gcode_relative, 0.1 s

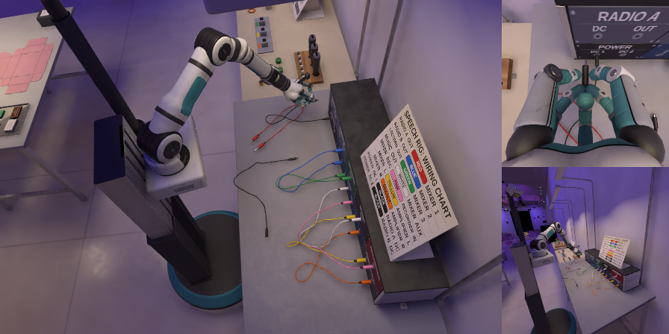R 685 301 997, 65 -13 -75, -71 -47 -53, 20, tips 0 -24 147, 23 -8 147, 4 8 143, 12 -17 93, -9 -1 143. Base. Camera 300 -763 2225, 3 54 -84, 96 -24 -13

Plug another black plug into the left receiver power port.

G91 G1 X-0.4 Y0.1 Z0.2 A0.0 B0.0 C0.0 S17.6
